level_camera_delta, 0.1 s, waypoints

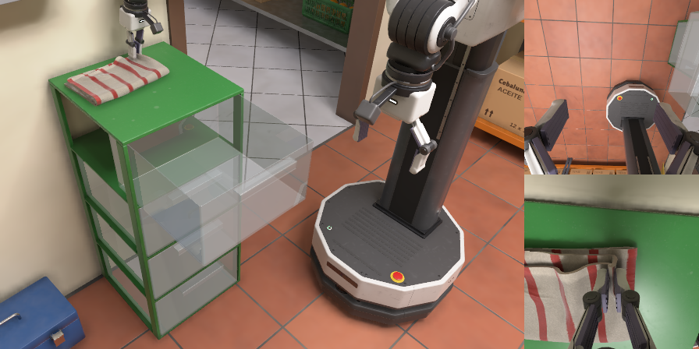R -344 658 1300, -15 99 6, 63 5 78, 6. L 219 468 606, 0 100 0, -69 0 72, 96. Camera 1580, 3 65 76, 100 -4 0

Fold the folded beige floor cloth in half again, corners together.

R506499508500500500501 L501500500500500500500
